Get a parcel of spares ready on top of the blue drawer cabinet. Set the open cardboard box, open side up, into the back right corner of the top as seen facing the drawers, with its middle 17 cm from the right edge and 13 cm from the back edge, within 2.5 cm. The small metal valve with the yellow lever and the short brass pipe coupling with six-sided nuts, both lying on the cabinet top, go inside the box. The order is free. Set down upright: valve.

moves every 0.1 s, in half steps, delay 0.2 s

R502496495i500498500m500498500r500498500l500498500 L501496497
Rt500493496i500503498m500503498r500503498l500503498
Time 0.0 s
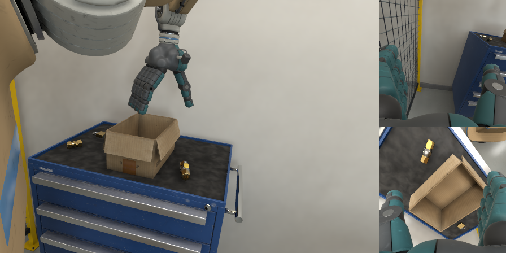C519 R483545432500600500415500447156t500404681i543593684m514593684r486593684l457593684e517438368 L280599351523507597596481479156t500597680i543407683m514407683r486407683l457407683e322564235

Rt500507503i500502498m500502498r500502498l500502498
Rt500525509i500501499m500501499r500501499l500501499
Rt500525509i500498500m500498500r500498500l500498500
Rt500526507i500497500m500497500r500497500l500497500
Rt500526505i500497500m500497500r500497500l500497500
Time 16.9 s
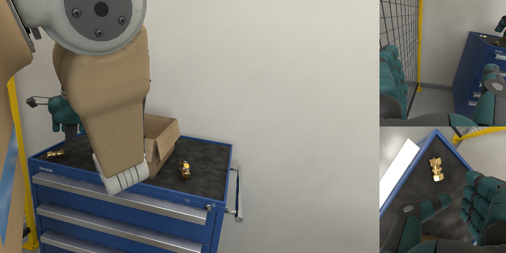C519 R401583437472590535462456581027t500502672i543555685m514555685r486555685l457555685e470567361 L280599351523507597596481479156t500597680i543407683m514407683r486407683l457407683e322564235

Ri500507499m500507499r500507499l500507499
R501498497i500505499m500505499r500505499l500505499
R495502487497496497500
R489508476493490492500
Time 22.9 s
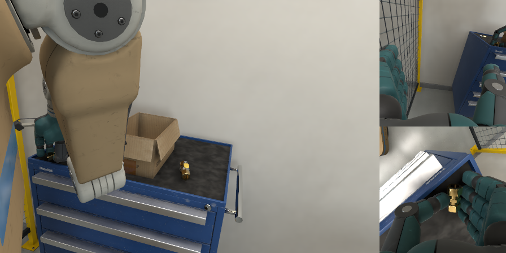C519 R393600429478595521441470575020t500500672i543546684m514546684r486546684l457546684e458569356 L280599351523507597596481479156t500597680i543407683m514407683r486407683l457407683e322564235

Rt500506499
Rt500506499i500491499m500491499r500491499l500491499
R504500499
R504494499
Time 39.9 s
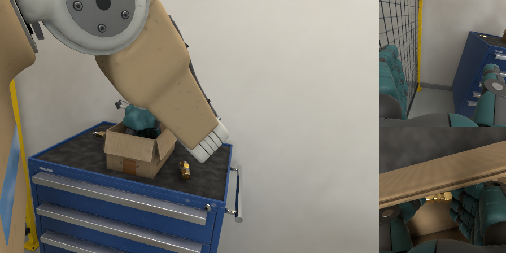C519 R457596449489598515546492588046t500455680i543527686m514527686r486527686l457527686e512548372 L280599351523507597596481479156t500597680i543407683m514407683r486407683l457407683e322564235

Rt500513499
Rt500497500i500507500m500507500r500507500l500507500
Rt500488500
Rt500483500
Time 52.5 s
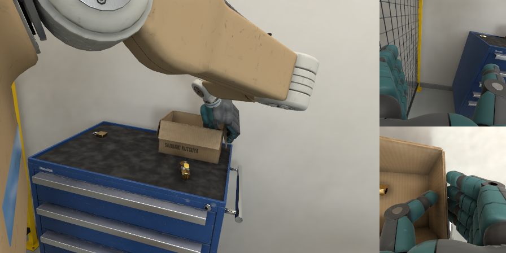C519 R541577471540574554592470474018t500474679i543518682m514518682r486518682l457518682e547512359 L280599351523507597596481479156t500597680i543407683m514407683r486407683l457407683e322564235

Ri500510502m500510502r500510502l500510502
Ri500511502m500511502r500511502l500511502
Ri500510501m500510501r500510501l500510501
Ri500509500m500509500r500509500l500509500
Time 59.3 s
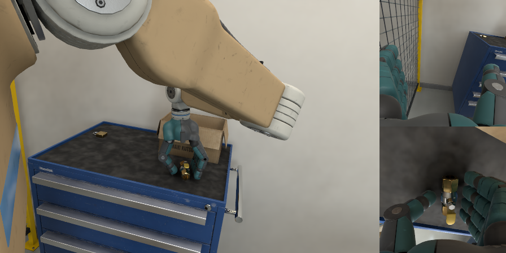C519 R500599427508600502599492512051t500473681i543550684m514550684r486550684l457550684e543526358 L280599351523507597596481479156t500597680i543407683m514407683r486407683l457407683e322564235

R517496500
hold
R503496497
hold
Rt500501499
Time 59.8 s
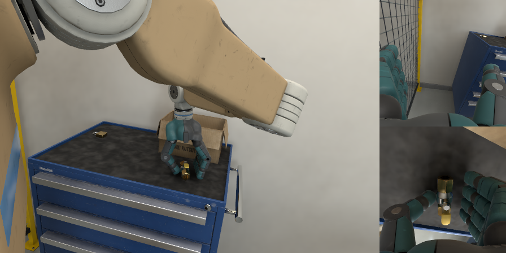C519 R502599428508600502599492512052t500473681i543550684m514550684r486550684l457550684e544524357 L280599351523507597596481479156t500597680i543407683m514407683r486407683l457407683e322564235

Ri500490500m500490500r500490500l500490500
Ri500496502m500496502r500496502l500496502
Rt500501500i500495502m500495502r500495502l500495502
Ri500495501m500495501r500495501l500495501
Rt500501500i500492500m500492500r500492500l500492500
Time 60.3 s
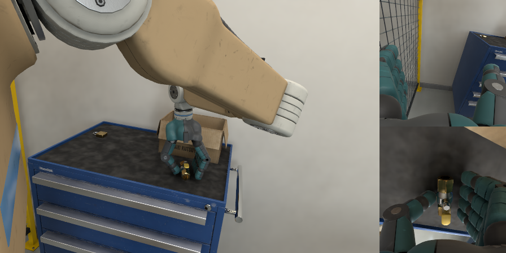C519 R502599428508600502599492512046t500473680i543545685m514545685r486545685l457545685e544525357 L280599351523507597596481479156t500597680i543407683m514407683r486407683l457407683e322564235

Rt500501501i500492500m500492500r500492500l500492500
Ri500492500m500492500r500492500l500492500
Ri500492500m500492500r500492500l500492500
Ri500492500m500492500r500492500l500492500
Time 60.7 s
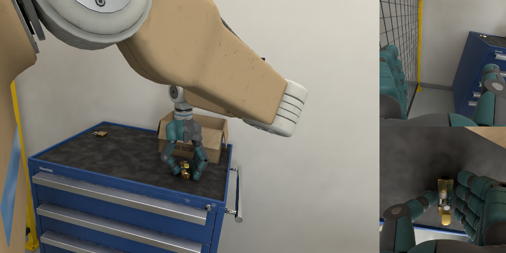C519 R502599428508600502599492512037t500474681i543536685m514536685r486536685l457536685e544524357 L280599351523507597596481479156t500597680i543407683m514407683r486407683l457407683e322564235

R501496497i500492500m500492500r500492500l500492500
Rt500500499i500492499m500492499r500492499l500492499
Ri500492499m500492499r500492499l500492499
Rt500500498i500491498m500491498r500491498l500491498
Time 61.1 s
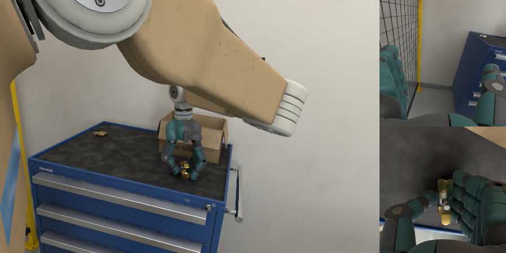C519 R502599428508600502599492512028t500473681i543527685m514527685r486527685l457527685e544524358 L280599351523507597596481479156t500597680i543407683m514407683r486407683l457407683e322564235

Ri500491499m500491499r500491499l500491499
Rt500503498i500489497m500489497r500489497l500489497
Rt500507498i500489496m500489496r500489496l500489496
Rt500511498i500489496m500489496r500489496l500489496
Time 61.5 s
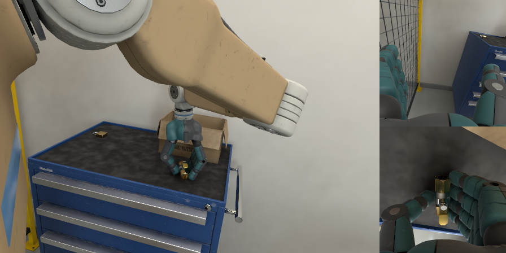C519 R502599428508600502599492512026t500469680i543521685m514521685r486521685l457520685e544524358 L280599351523507597596481479156t500597680i543407683m514407683r486407683l457407683e322564235

Rt500514498i500489496m500489496r500489496l500489496
Rt500514498i500489496m500489496r500489496l500489496
Ri500489496m500489496r500489496l500489496
hold
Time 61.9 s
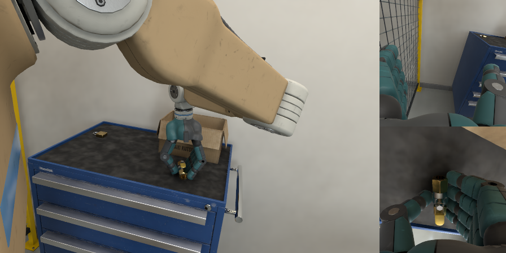C519 R502599428508600502599492512025t500466682i543517683m514517683r486517683l457517683e544524358 L280599351523507597596481479156t500597680i543407683m514407683r486407683l457407683e322564235

hold
hold
R499496496
R499494496
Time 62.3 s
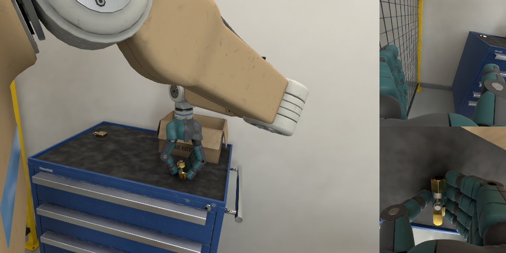C519 R502598428508600502599492512025t500465682i543516683m514516683r486516683l457516683e544524358 L280599351523507597596481479156t500597680i543407683m514407683r486407683l457407683e322564235

R500488496
R500484496
R501486497
hold
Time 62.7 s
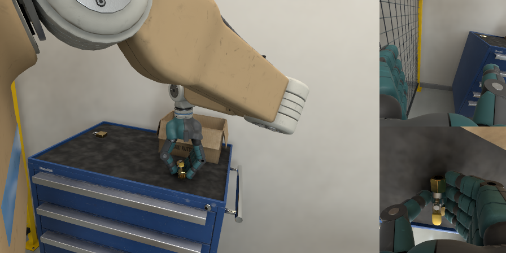C519 R502597428508600502599492512025t500464682i543515683m514515683r486515683l457515683e544522358 L280599351523507597596481479156t500597680i543407683m514407683r486407683l457407683e322564235

R499492496
hold
R499492498
R501484497
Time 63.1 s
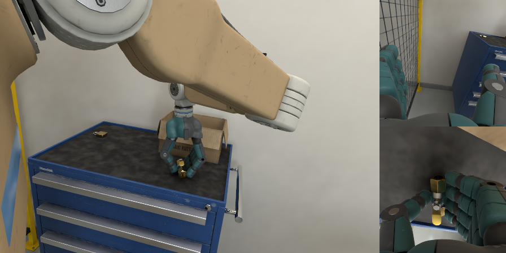C519 R502597428508600502599492512025t500464683i543515683m514515683r486515683l457515683e544522358 L280599351523507597596481479156t500597680i543407683m514407683r486407683l457407683e322564235

R501470497
R500454500502502499500
R501440504506504500500
R505422509511506500500
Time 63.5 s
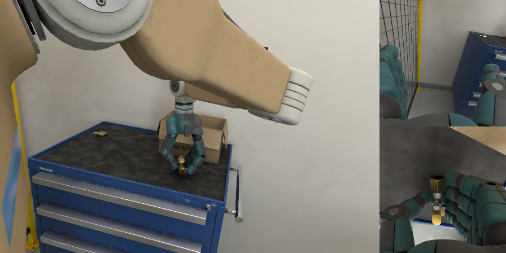C519 R502592428508600502599491511025t500464683i543515683m514515683r486515683l457515683e546516359 L280599351523507597596481479156t500597680i543407683m514407683r486407683l457407683e322564235

R507412514515510499500
R510406526516512498500
R512408538515514501500
R516416554513516501500
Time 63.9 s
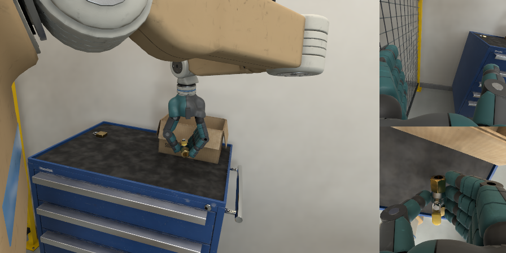C519 R504574432510599512599490503025t500464683i543515683m514515683r486515683l457515683e548488362 L280599351523507597596481479156t500597680i543407683m514407683r486407683l457407683e322564235

R522424566511516502500
R527436573510518503500
R528448577505518502500
R526468576499516503500
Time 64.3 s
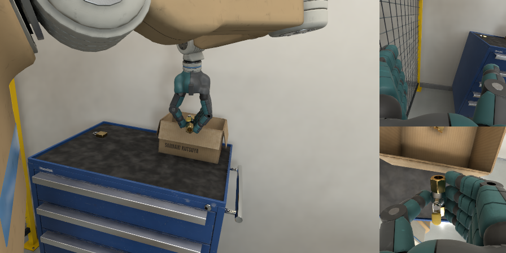C519 R508558448510598518599492490025t500464683i543515683m514515683r486515683l457515683e546483365 L280599351523507597596481479156t500597680i543407683m514407683r486407683l457407683e322564235

R521486573492514503500
R513504565485510501500
R509514559481506501500
R507520547481506501500
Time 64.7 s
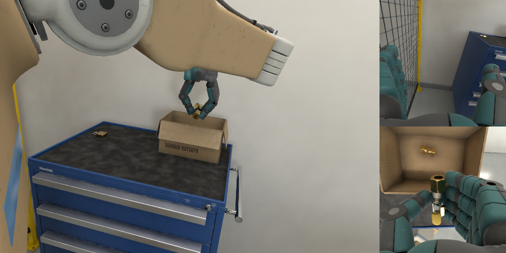C519 R514554465508599511598494480025t500464683i543514683m514514683r486515683l457514683e532507379 L280599351523507597596481479156t500597680i543407683m514407683r486407683l457407683e322564235

R507520536484504502500
R502512518491500499500
hold
hold
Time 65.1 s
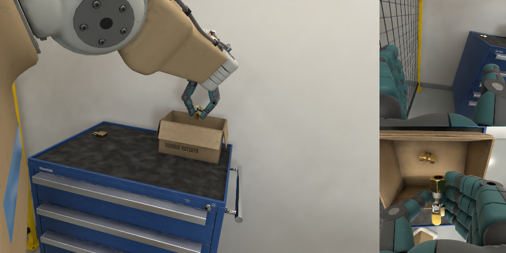C519 R515559475506600497597494478025t500464683i543514683m514514683r486514683l457514683e512509393 L280599351523507597596481479156t500597680i543407683m514407683r486407683l457407683e322564235

hold
R506504493503502503500
R511514494503502508500
R515522494503502509500
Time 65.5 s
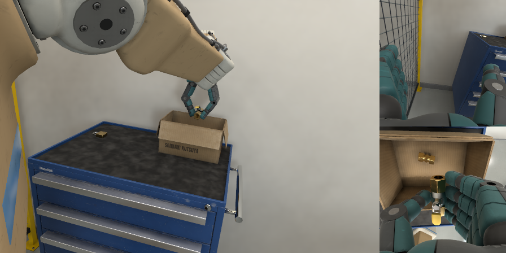C519 R516560474506600499597494478025t500464683i543514683m514514683r486514683l457514683e513509393 L280599351523507597596481479156t500597680i543407683m514407683r486407683l457407683e322564235

R513530495504500511500
R511542494503500509500
R508550493504502505500
R504556492503500503500
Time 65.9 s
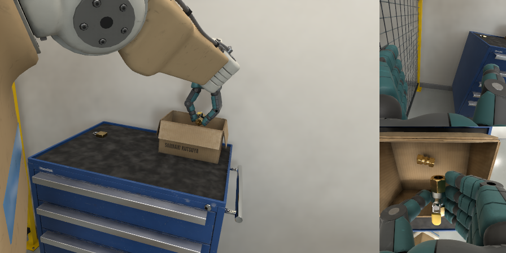C519 R519568475499600500597501477025t500464683i543514683m514514683r486514683l457514683e515511391 L280599351523507597596481479156t500597680i543407683m514407683r486407683l457407683e322564235

R500558494
R498560494
R498558494
R500548494
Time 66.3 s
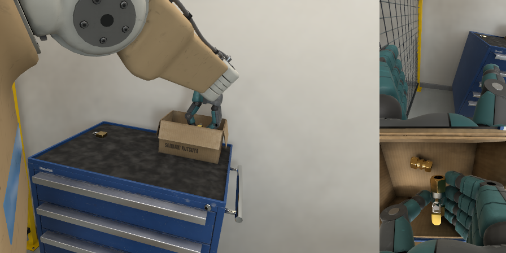C519 R519582475497600501597503477025t500464683i543514683m514514683r486514683l457514683e514517390 L280599351523507597596481479156t500597680i543407683m514407683r486407683l457407683e322564235

R500538494
R500528494
R500520494
R500512494
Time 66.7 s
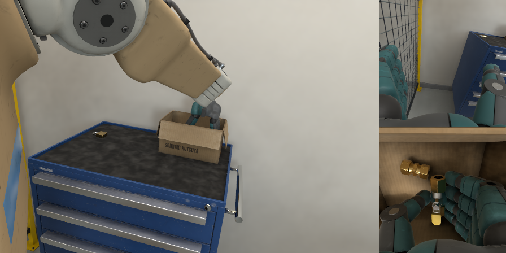C519 R519593475497600501597503477025t500464683i543514683m514514683r486514683l457514683e511520390 L280599351523507597596481479156t500597680i543407683m514407683r486407683l457407683e322564235

R498508494
R497504492
R497500492
R500498494
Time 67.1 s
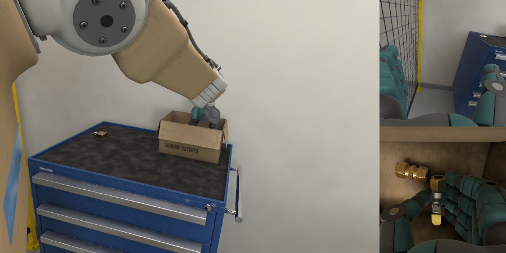C519 R519596475497600501597503477025t500464683i543514683m514514683r486514683l457514683e509521391 L280599351523507597596481479156t500597680i543407683m514407683r486407683l457407683e322564235

hold
hold
hold
hold
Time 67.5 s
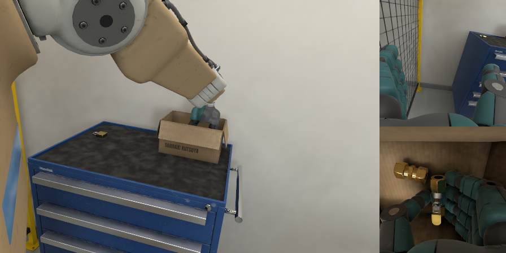C519 R519597475497600501597503478025t500464683i543514683m514514683r486514683l457514683e509521391 L280599351523507597596481479156t500597680i543407683m514407683r486407683l457407683e322564235

hold
R498496494
R498498494
hold
R498494494
hold
R500494494
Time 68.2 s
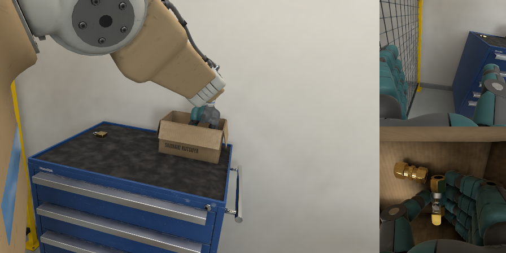C519 R519597475497600501597503477025t500464683i543514683m514514683r486514683l457514683e508520391 L280599351523507597596481479156t500597680i543407683m514407683r486407683l457407683e322564235

hold
hold
hold
Rt500488499i500505499m500505499r500505499l500505499
hold
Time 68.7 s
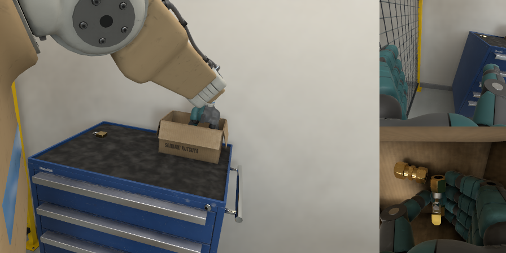C519 R519597475497600501597503478025t500464683i543514683m514514683r486514683l457514683e509521391 L280599351523507597596481479156t500597680i543407683m514407683r486407683l457407683e322564235

Rt500488499
R497496492t500487499i500505499m500505499r500505499l500505499
Rt500497499i500508501m500508501r500508501l500508501
Rt500502499i500508502m500508502r500508502l500508502
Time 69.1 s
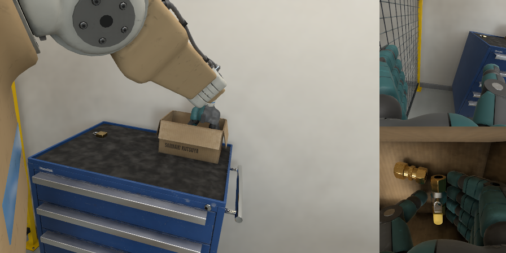C519 R519597475497600502597503477041t500452682i543520681m514520681r486520681l457520681e509521391 L280599351523507597596481479156t500597680i543407683m514407683r486407683l457407683e322564235

Rt500506499
hold
hold
hold
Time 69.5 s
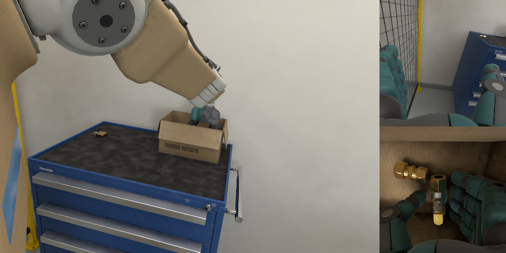C519 R519597475497600502597503477047t500454681i543527683m514527683r486527683l457527683e509521391 L280599351523507597596481479156t500597680i543407683m514407683r486407683l457407683e322564235

Rt500502500
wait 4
R497492492
hold
R499494492
hold
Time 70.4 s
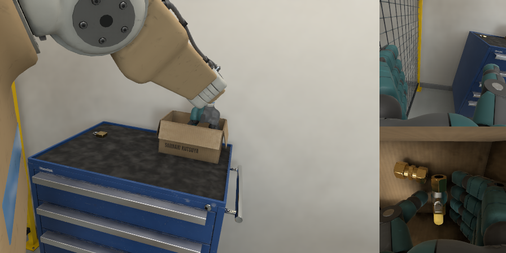C519 R519597474497600502597503477045t500456681i543527683m514527683r486527683l457527683e509521391 L280599351523507597596481479156t500597680i543407683m514407683r486407683l457407683e322564235

hold
R499486496
R499474496
R497458497
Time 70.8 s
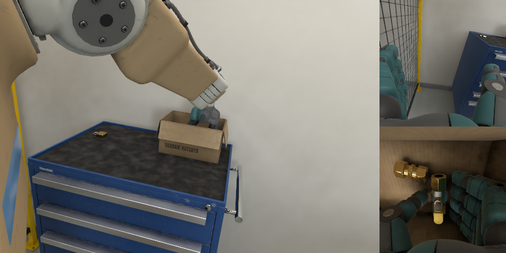C519 R519597474497600501597503477045t500457681i543527683m514527683r486527683l457527683e510521391 L280599351523507597596481479156t500597680i543407683m514407683r486407683l457407683e322564235

R499446496
R499432496
R499422496
R499412496
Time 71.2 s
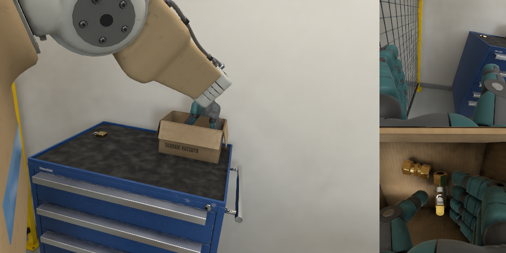C519 R519587475498600502597503477045t500457681i543527683m514527683r486527683l457527683e513518390 L280599351523507597596481479156t500597680i543407683m514407683r486407683l457407683e322564235

R496406495
R491410493504500499500
R484420491509500497500
R476436486516502496500
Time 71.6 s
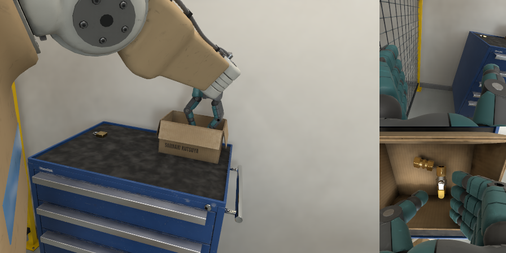C519 R518569475498600503597503477045t500457681i543527683m514527683r486527683l457527683e518511389 L280599351523507597596481479156t500597680i543407683m514407683r486407683l457407683e322564235

R468448482521502494500
R458462479529500492500
R449470478533500490500
R446472475533500492500
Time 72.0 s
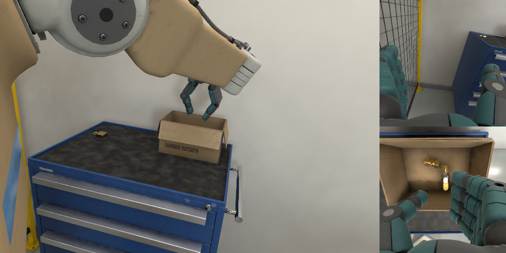C519 R513556473503599517597501477045t500457681i543527683m514527683r486527683l457527683e531508380 L280599351523507597596481479156t500597680i543407683m514407683r486407683l457407683e322564235

R446474475533500492500
R446476475533500492500
R447476477533500492500
R451476477531498491500
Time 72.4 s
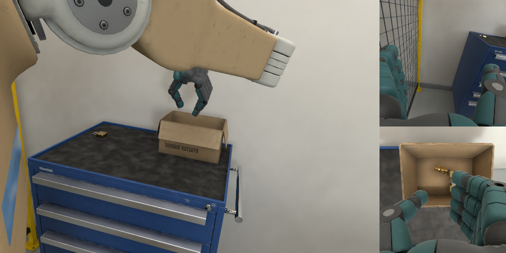C519 R501550468511590541597499476045t500457681i543527683m514527683r486527683l457527683e541500371 L280599351523507597596481479156t500597680i543407683m514407683r486407683l457407683e322564235

R456478480527498492500
R464482483524500495500
R474486486518500496500
R486490490510500498500
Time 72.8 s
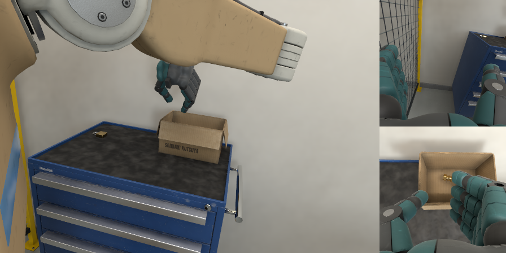C519 R491546464516579559597498476045t500457681i543527683m514527683r486527683l457527683e542501369 L280599351523507597596481479156t500597680i543407683m514407683r486407683l457407683e322564235

hold
hold
hold
hold
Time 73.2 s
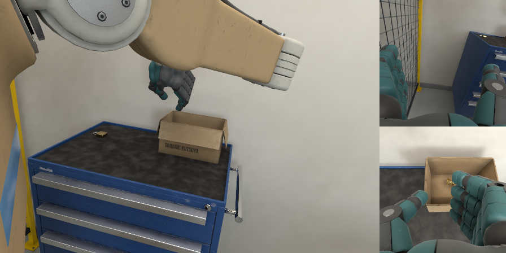C519 R487545463517573566597499475045t500457681i543527683m514527683r486527683l457527683e542504369 L280599351523507597596481479156t500597680i543407683m514407683r486407683l457407683e322564235

R503496497
R504498499
hold
hold
R502494495
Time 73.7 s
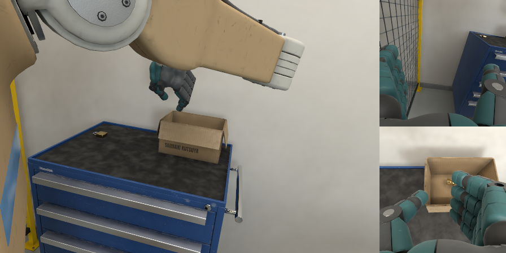C519 R488545464517574565597499475045t500457681i543527683m514527683r486527683l457527683e542504369 L280599351523507597596481479156t500597680i543407683m514407683r486407683l457407683e322564235

hold
Ri500506500m500506500r500506500l500506500
hold
Rt500495500i500511500m500511500r500511500l500511500
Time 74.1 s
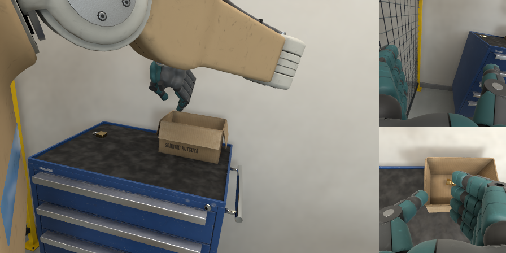C519 R488545464517574566597499475046t500457681i543528683m514528683r486528683l457528683e542504369 L280599351523507597596481479156t500597680i543407683m514407683r486407683l457407683e322564235

Rt500489500i500514500m500514500r500514500l500514500
Rt500484500i500516500m500516500r500516500l500516500
Rt500481500i500518500m500518500r500518500l500518500
Rt500480500i500518500m500518500r500518500l500518500
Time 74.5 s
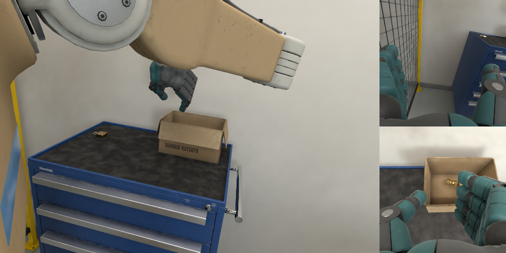C519 R488545464517574565597499475068t500449681i543543684m514543684r486543684l457543684e542504369 L280599351523507597596481479156t500597680i543407683m514407683r486407683l457407683e322564235

Rt500481499i500519500m500519500r500519500l500519500
Rt500479500i500517500m500517500r500517500l500517500
Rt500482500i500519500m500519500r500519500l500519500
Rt500482500i500519500m500519500r500519500l500519500
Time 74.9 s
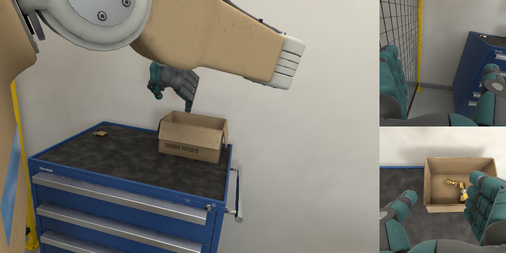C519 R488545464517574565597499475111t500429681i543565684m514565684r486565684l457565684e542504369 L280599351523507597596481479156t500597680i543407683m514407683r486407683l457407683e322564235

Rt500481499
Ri500510501m500510501r500510501l500510501
hold
Ri500504501m500504501r500504501l500504501
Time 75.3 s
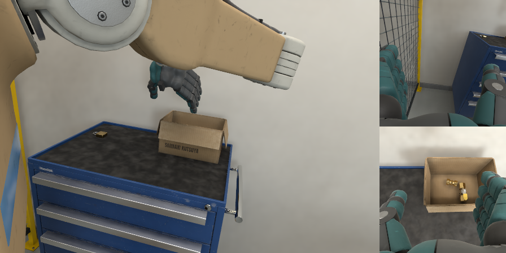C519 R488545464517574565597499475151t500407681i543584684m514584684r486584684l457584684e542504369 L280599351523507597596481479156t500597680i543407683m514407683r486407683l457407683e322564235

Ri500507499m500507499r500507499l500507499
hold
hold
hold
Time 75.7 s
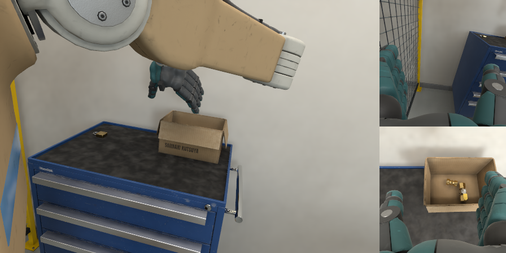C519 R488545464517574565597499475156t500404680i543592684m514592684r486592684l457592684e542504369 L280599351523507597596481479156t500597680i543407683m514407683r486407683l457407683e322564235

hold
hold
hold
hold
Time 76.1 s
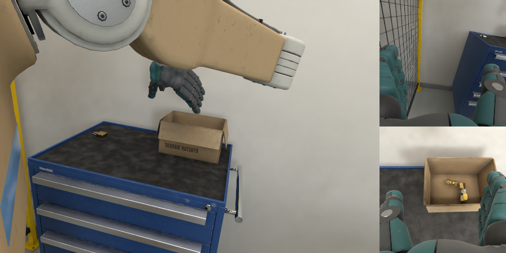C519 R488545464517574565597499475156t500404680i543593684m514593684r486593684l457593684e542504369 L280599351523507597596481479156t500597680i543407683m514407683r486407683l457407683e322564235

hold
hold
hold
hold
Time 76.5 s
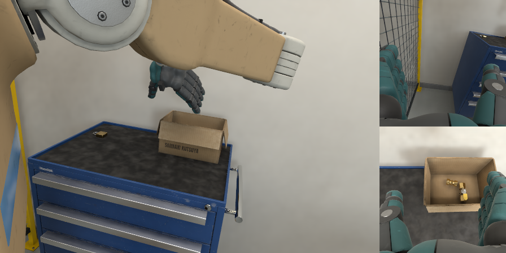C519 R488545464517574565597499475156t500404680i543593684m514593684r486593684l457593684e542504369 L280599351523507597596481479156t500597680i543407683m514407683r486407683l457407683e322564235

done
